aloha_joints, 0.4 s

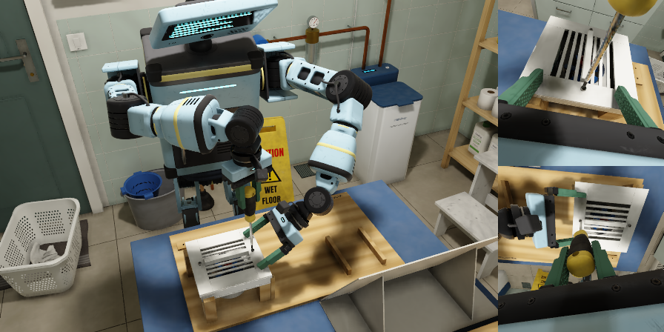R joints 117 1 -94 60 -75 95 37, 520 23 295, -1 1 -100, 38 -93 -1, 33. L joints 116 21 -144 83 -147 -34 58, 527 32 131, 6 -85 -53, -100 -7 0, 109. Torso joints 502. Base. Camera 1322 -148 988, -79 17 -59, 24 97 -3
[2.030, 0.360, -2.506, 1.451, -2.569, -0.600, 1.009, 1.00, 2.036, 0.012, -1.632, 1.040, -1.303, 1.651, 0.644, 0.30, 0.502, 0.000, 0.000, 0.000]

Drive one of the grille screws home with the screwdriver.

[2.027, 0.354, -2.513, 1.448, -2.572, -0.595, 1.012, 1.00, 2.004, 0.009, -1.575, 1.026, -1.363, 1.684, -0.287, 0.00, 0.501, 0.000, 0.000, 0.000]
